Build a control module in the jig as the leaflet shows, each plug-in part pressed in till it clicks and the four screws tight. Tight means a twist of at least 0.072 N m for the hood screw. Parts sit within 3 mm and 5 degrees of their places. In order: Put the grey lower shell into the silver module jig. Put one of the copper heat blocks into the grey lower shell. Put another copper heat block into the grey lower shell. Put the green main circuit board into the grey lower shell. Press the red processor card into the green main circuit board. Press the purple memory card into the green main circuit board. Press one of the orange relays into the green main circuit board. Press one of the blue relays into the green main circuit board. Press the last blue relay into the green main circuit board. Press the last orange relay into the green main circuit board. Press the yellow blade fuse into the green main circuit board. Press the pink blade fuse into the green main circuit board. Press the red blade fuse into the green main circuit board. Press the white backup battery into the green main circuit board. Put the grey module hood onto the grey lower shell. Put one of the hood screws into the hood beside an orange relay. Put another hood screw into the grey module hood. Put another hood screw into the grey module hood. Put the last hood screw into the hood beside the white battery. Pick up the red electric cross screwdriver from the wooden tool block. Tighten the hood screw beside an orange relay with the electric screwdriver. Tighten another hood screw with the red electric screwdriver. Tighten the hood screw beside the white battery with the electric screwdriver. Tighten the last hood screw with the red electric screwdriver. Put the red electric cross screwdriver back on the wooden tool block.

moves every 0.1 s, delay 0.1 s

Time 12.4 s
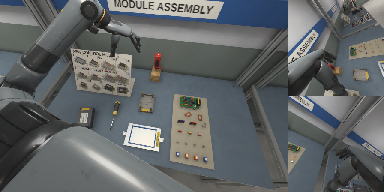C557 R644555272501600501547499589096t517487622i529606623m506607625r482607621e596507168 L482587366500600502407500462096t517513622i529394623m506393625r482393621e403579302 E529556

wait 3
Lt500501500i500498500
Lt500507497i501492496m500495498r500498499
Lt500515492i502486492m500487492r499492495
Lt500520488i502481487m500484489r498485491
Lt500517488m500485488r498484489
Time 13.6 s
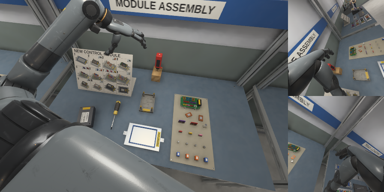C557 R644555271501600501547499588096t517487622i529606623m506607625r482607621e596507168 L482587367500600502407500463096t517536607i532372608m506373610r480372606e403579302 E529556

L501506500500501500500t500495504i499508506m500507506r501506506
L504517499500503500500t500492508i499513510m500512510r501511510
L509529499499506500500t500488509m500512509r501511509
L513540499499508500500t500493506i499505504m500505504r501505504
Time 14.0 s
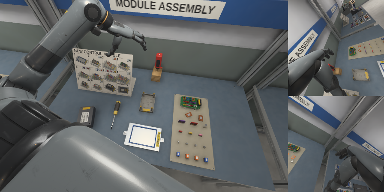C557 R644555271501600501547499588096t517487622i529606623m506607625r482607621e596507168 L483590366500600502406500465096t517533610i531377612m506375613r480375609e403580302 E529556

L515547499499509500500t500496503i500502502m500503502r500503502
L515551499499509500500t500499501i500501501
L515551499499509500500t500499500r500502501
L516551498500510500500t500499500
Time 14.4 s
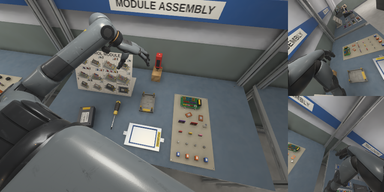C557 R644555271501600501547499588096t517487622i529606623m506607625r482607621e596507168 L489610366500600500403500478096t517525616i530383617m506382618r481382614e406586301 E529556

L517552498500510499500i500503501m500502501
L516553498499510499500i500501500m500500501
L516553498499510500500
L516554499500510500500m500499500
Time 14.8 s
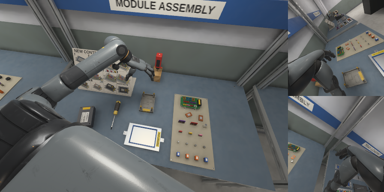C557 R644555271501600501547498588096t517487622i529606623m506607625r482607621e596507168 L496633365500600498400500493096t517524617i530385618m506383619r481382615e413593302 E529556

L516552499500509500500i500499500
L516551499499509500500
L515546499500508499500
L511541499500506500500
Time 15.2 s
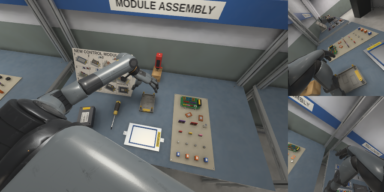C557 R644555271501600501547499588096t517487622i529606623m506607625r482607621e596507168 L503656365499600497400499508096t517524617i530384617m506382619r481382615e423599305 E529556

L506536500500504500500
L503532500
L501526500
L500520500
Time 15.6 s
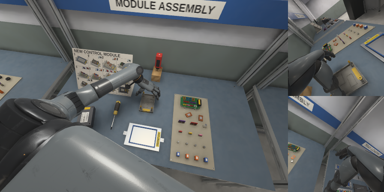C557 R644555271501600501547499588096t517487622i529606623m506607625r482607621e595507168 L507673364499600496401500514096t517524617i530384617m506382619r481382615e432603306 E529556

L499512500
L500505500
L500501500
hold
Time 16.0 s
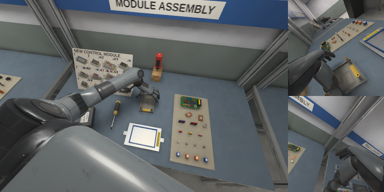C557 R644555271501600501547499588096t517487622i529606623m506607625r482607621e596507168 L507679365500600496401500514096t517524617i530384617m506382619r481382615e434604306 E529556

hold
L501504500500501500500
L501510500
L501515501
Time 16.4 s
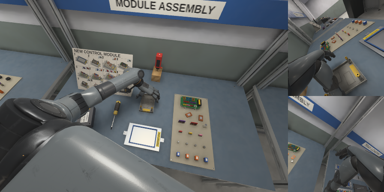C557 R644555271501600501547499588096t517487622i529606623m506607625r482607621e596507168 L507681365500600496401500515096t517524617i530384617m506382619r481382615e435604306 E529556

L501517501
L501517500
L500516500501500500500
L500514500
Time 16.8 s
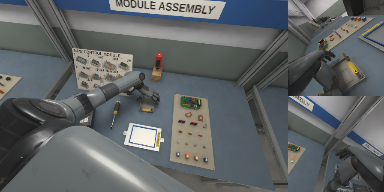C557 R644555271501600501547499588096t517487622i529606623m506607625r482607621e595507168 L507688365499600496401500515096t517524617i530384617m506382619r481382615e439606306 E529556

L500512500
hold
L500502500
hold
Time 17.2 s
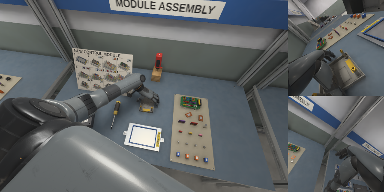C557 R644555271501600501547499588096t517487622i529606623m506607625r482607621e596507168 L507692365499600497401500515096t517524617i530384617m506382619r481382615e442606307 E529556

L500500500t500498500i500503502m500504502r500502502
Lt500496501i499506503m500506503r500504503
Lt500496501i499506503m500506503r501505503
Lt500495503i499505503m500505503r501506503
Lm500505503r501505503
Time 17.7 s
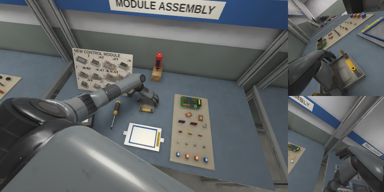C557 R644555271501600501547499588096t517487622i529606623m506607625r482607621e596507168 L507692365499600497401500515096t517521617i530389620m506387621r481386617e443606307 E529556

Lt500496502i500503502m500505502r500505503
Lt500501499i499505502m500505501r500504502
Lt500497502m500505501r501505501
Lt500497502i500504501m500505500r500505500
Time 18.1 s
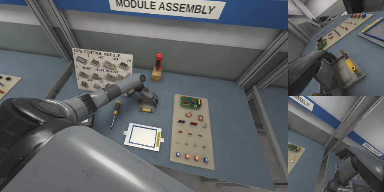C557 R644555271501600501547499588096t517487622i529606623m506607625r482607621e596507168 L507692365499600497401500515096t517517619i529394623m506394624r482393621e442606307 E529556

Lt500495502i500502501m500506500r501506500
Lt500494502m500505500r501506500
Lt500495502i499505501m500499500r501506500
Lt500499501i499508501r501506500
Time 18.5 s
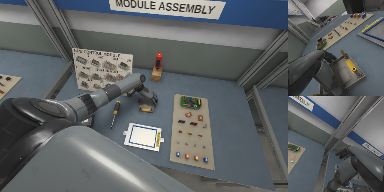C557 R644555271501600501547499588096t517487622i529606623m506607625r482607621e595507168 L507692365499600497401500515096t517513622i529396624m506399624r483399621e442606307 E529556

Lt500502499m500498500r500500501
Lt500495501i500501500m500503500r500502501
Lt500486504i500503502m500506501r500502501
Lt500478505i500508502m500508501
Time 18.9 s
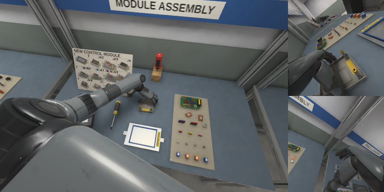C557 R644555271501600501547499588096t517487622i529606623m506607625r482607621e596507168 L507692365499600497401500515096t517514621i528401625m506397624r483401621e442606307 E529556

Lt500479504i499510502
Li499511502
Lt500480504
hold
hold
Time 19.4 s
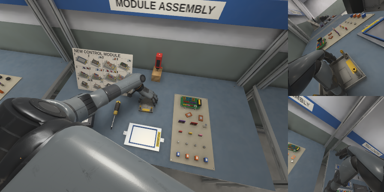C557 R644555271501600501547499588096t517487622i529606623m506607625r482607621e596507168 L507692365499600497401500515094t517511622i528401625m506401625r483401621e442606307 E529556

L500489500
L500477500
L500463500
L499453499
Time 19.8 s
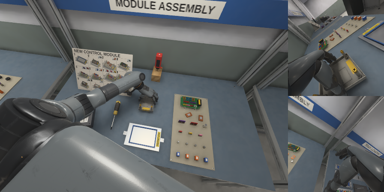C557 R644555271501600501547499588096t517487622i529606623m506607625r482607621e595507168 L507685365499600497401500515094t517511622i528400625m506400625r483400621e439606306 E529556

L499448499
L499448499
L501447500
L502447500
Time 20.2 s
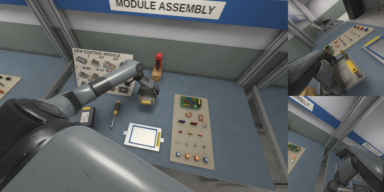C557 R644555271501600501547499588096t517487622i529606623m506607625r482607621e596508168 L507666365499600498401500515094t517511622i528400625m506400625r483400621e430602306 E529556

L501447500
L499448500t502481504m500506500
L498448500
L499447501
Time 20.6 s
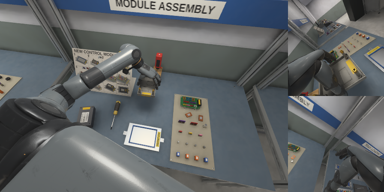C557 R644555271501600501547499588096t517487622i529606623m506607625r482607621e596507168 L507640364499600497401500515094t517511622i528400625m506400625r483400621e424596308 E529556

L501452500
L502457500
L501470501
L500481501
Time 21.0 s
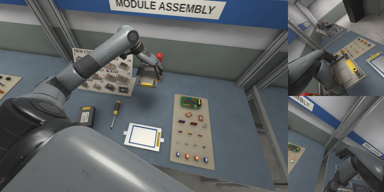C557 R644555271501600501547499588096t517487622i529606623m506607625r482607621e596507168 L508620365500600497401500515094t518511622i528400625m506401625r483401621e422590313 E529556

L500492500
hold
hold
B501500500
B509500496
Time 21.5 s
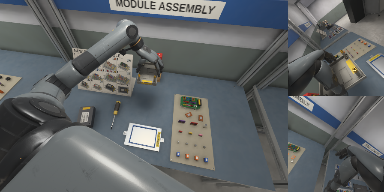C557 R644555271501600501547499588096t517487622i529606623m506607625r482607621e596507168 L507617365499600497401500515094t518511622i528400625m506401625r483401621e422589314 E529556

B524500490
Lt500480504i500510502r500503501 B538499483
B544499480
B542499481
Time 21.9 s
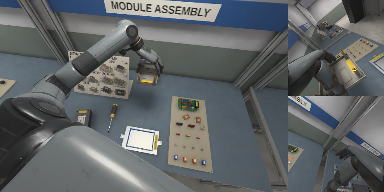C556 R645554271502600502547498588096t517487622i529606623m506607625r482607621e597508170 L508616366500600498401500515094t518511622i528400625m506401625r483401621e424589316 E529556

B533499487
B518500493
B507500506
B509500524
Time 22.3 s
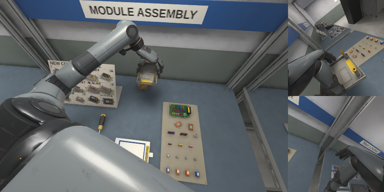C557 R644556270500600500547500588096t517487622i529606623m506607625r482607621e593507164 L507618364499600496401499515094t517511622i528400625m506400625r483400622e420588310 E529556

B516501542
R497499503 L497499502 B522501555
B525501557
B524501551
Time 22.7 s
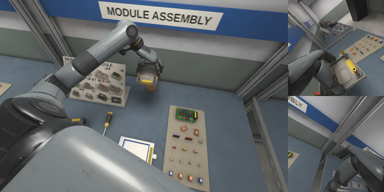C556 R645554272502600503547497588096t517487622i529606623m506607625r482607621e598508173 L508615366500600498401500515094t517511622i528400625m506400625r483400622e425589318 E529556

B518501539
B510500522
R491493484
R492494481 L494493485
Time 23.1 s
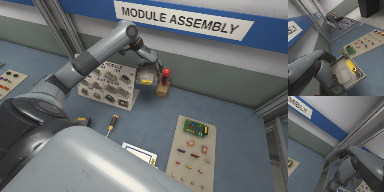C558 R643556270500600500547500588096t517487622i529606623m506607625r482607621e593507162 L506618363499600496401500515094t517511622i528400625m506400625r483400622e419588308 E529556

L497495489
hold
hold
hold
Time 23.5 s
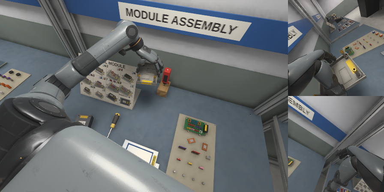C556 R644554271502600502547497588096t517487622i529606623m506607625r482607621e597508171 L508616366500600498401500515094t517511622i528400625m506400625r483400622e424589317 E529556

hold
hold
hold
hold
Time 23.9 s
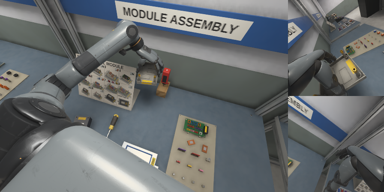C557 R644555271501600501547499588096t517487622i529606623m506607625r482607621e595507166 L507617364499600496401500515094t517511622i528400625m506400625r483400622e422588312 E529556

R501503499 L501502499
R503512504e500509500 L502511504e500509500
R502518505e500518500 L501518504e500517501
R500518502e500521500 L500518501e500520501
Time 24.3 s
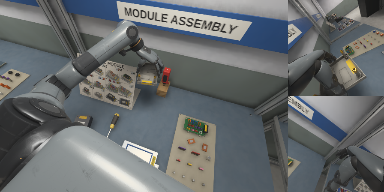C557 R644556271501600502547498588096t517487622i529606623m506607625r482607621e596509169 L508617365500600497401500515094t517511622i528400625m506400625r483400622e422590315 E529556

R498512498e500515500 L499511499e500514501
hold
Lt500481504i500510502
hold
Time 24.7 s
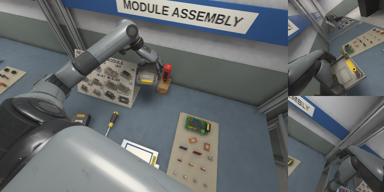C557 R644555271501600501547499588096t517487622i529606623m506607625r482607621e596507168 L508616365499600497401500515094t517511622i528400625m506400625r483400622e422588314 E529556

hold
hold
L498504493500493500500i500510502
L497507484500485500500i500510502
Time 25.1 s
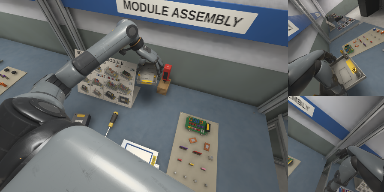C557 R644555271501600501547499588096t517487622i529606623m506607625r482607621e595507168 L507617365499600497401500515094t517511622i528400625m506400625r483400622e422588314 E529556

L496508479500482500500i500509502
L496508479500482500500i500509502
L496509480500482500500i500510502
L497510480500482500500i500510502r500503500
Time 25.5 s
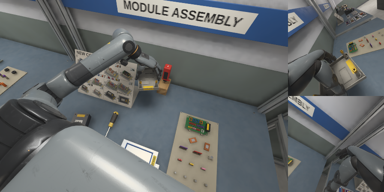C557 R644555271501600501547499588096t517487622i529606623m506607625r482607621e596507168 L506620358500600497401500490095t517511622i528400625m506400625r483400622e415592305 E529556

L497511480500481500500
L497510480500481500500
L496509479500482500500i500510502
L496510479500482500500i500510502r500504501
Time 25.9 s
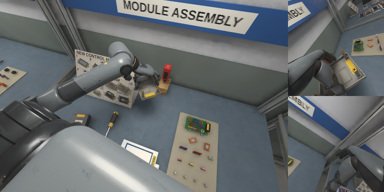C557 R644555271501600501547499588096t517487622i529606623m506607625r482607621e595507168 L505625349501600497408500462094t517511622i528400625m506400625r483400621e409595293 E529556

L497510480500482500500i500510502r500504501
L497510480499482501500i500510502r500504501
L497509480499481501500t501481504i500509502r500503501
L497509480500481500500i500509502r500503500e505515469
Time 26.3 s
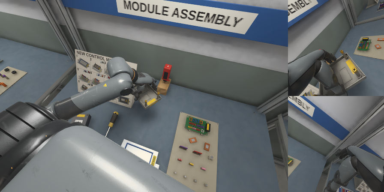C557 R644555271501600501547499588096t517487622i529606623m506607625r482607621e596507168 L504629340502600497422499438094t517511622i528400625m506400625r483400622e407600282 E529556

L496510478500482500500i500510502r500503500
L496512474500482501500i500510502r500503500
L495514472500482501500i500510502r500504501
L495516468500481500500i500509502r500504501
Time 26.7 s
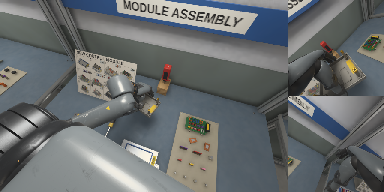C557 R644555271501600501547499588096t517487622i529606623m506607625r482607621e596507168 L502633332503600497440499420094t517511622i528400625m506400625r483400621e409606268 E529556

L494518461500482500500i500509502r500504501
L492520455500485501500i500509501m499506500r500503500
L491521452500490501500i500510501m499506500r500503500e491485456
L491523452500495500500i500509502r500503500
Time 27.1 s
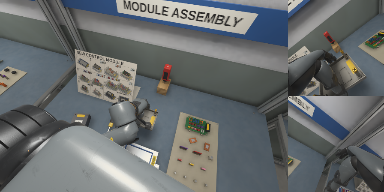C557 R644555271501600501547499588096t517487622i529606623m506607625r482607621e595507168 L499642314503600498467499406094t517511622i528400625m506400625r483401621e411606247 E529556

L492522454499500500500i500509502r500504501
L492522454499503500500i500509502r500504501
R500500501 L492522453499504500500i500509502r500504501
L492523454499503500500i501509502r500503501e488474482
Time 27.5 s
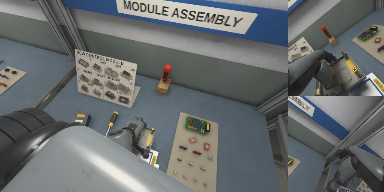C557 R644555271501600501547499588096t517487622i529606623m506607625r482607621e596507168 L496652293503600498470499405094t517511622i528400625m506400625r483401621e405596232 E529556

L493523464499502500500i501509502r500503501
L494523477499502499500i501509502r500503500
L496524488i501509502r499502500
L498525495i501509502r499502500
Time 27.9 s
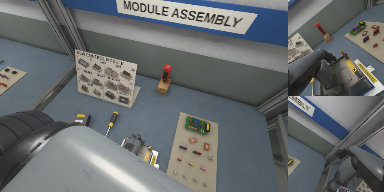C557 R644555271501600501547499588096t517487622i529606623m506607625r482607621e596507168 L494661279503600497466498406094t517511623i528400625m506400625r483401622e401588227 E529556

L499525500500500500500i501509502r500504501
L499524501i501509502r500504501
L500520501i501509502r500504501
L500515500i501509502r499503500
